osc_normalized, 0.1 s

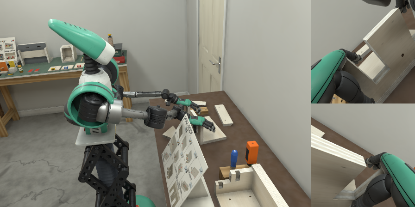R 565 79 76, 36 -8 -93, 90 -23 37, 96, tips 15 -12 123, 21 106 124, 4 106 125, -13 107 122, -28 104 102. L 527 278 77, 32 -9 -94, -92 23 -33, 96, tips 15 12 123, 21 -106 124, 4 -106 125, -12 -107 122, -28 -105 102. Base. Camera 224 -1152 971, 5 88 -48, 99 -10 -8

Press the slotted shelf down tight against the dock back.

[0.005, 0.002, 0.020, 0.000, 0.000, 0.000, -1.00, 0.000, 0.000, 0.000, 0.000, 0.000, 0.000, 0.000, 0.000, 0.000, 0.000, 0.000, 0.000, 0.000, 0.000, 0.000, 0.000, -0.001, 0.005, 0.000, 0.000, 0.000, -0.99, 0.000, 0.000, 0.000, 0.000, 0.000, 0.000, 0.000, 0.000, 0.000, 0.000, 0.000, 0.000, 0.000, 0.000, 0.000, 0.000, 0.000, 0.000]
